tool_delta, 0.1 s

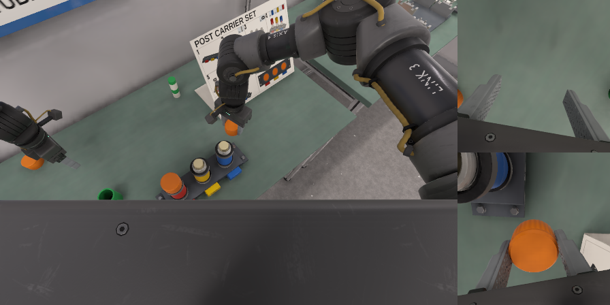R 13 627 385, 0 100 0, -81 0 59, 53. L -528 627 268, 0 100 -1, 79 0 -61, 80. Base. Camera 719, 0 91 41, 100 0 0

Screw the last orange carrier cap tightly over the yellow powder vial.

R502499475500500491490 L487480499 B500500500
